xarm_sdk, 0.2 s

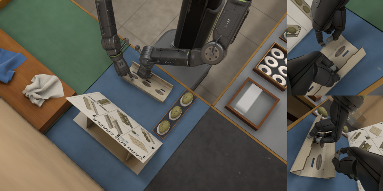R 505 -43 49, 0 0 -100, 35 94 0, 0, tips 27 66 79, 24 92 102, 5 34 54, -8 32 49, -18 31 46. L 425 29 44, -52 -2 -86, -86 -2 52, 0, tips 13 -32 104, 18 -42 105, 4 -42 105, -11 -41 102, -23 -40 91. Base. Camera 890 391 1419, -24 -20 -95, -64 77 1
right.set_servo_cartesian([504.9, -42.7, 49.3, -180.0, 0.0, 159.3])
right.set_gripper_position(0)
right.move_thumb(27.5, 65.6, 79.3)
right.move_index(23.9, 92.1, 101.8)
right.move_middle(4.7, 33.6, 53.8)
right.move_ring(-8.2, 31.9, 49.0)
right.move_little(-18.3, 31.4, 45.6)
left.set_servo_cartesian([424.9, 29.0, 44.5, 148.9, -0.2, -88.3])
left.set_gripper_position(0)
left.move_thumb(13.0, -32.5, 103.7)
left.move_index(18.0, -42.0, 105.3)
left.move_middle(3.8, -42.4, 104.5)
left.move_ring(-10.5, -40.6, 102.1)
left.move_little(-22.9, -39.8, 91.3)
base.move(0.0, 0.0, 0.0)

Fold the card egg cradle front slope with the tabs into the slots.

right.set_servo_cartesian([504.3, -42.6, 49.4, -180.0, -0.1, 159.4])
right.move_thumb(27.1, 65.5, 79.6)
right.move_index(24.0, 92.2, 101.8)
right.move_middle(4.9, 32.9, 54.2)
right.move_ring(-8.2, 32.0, 49.0)
right.move_little(-18.3, 31.6, 45.2)
left.set_servo_cartesian([425.9, 28.8, 46.0, 152.1, -0.2, -88.3])
left.move_thumb(17.4, -68.9, 80.1)
left.move_index(15.2, -22.2, 94.6)
left.move_middle(3.9, -38.7, 102.6)
left.move_ring(-9.2, -34.3, 98.8)
left.move_little(-22.0, -39.2, 90.9)
base.move(0.1, 0.0, 0.0)
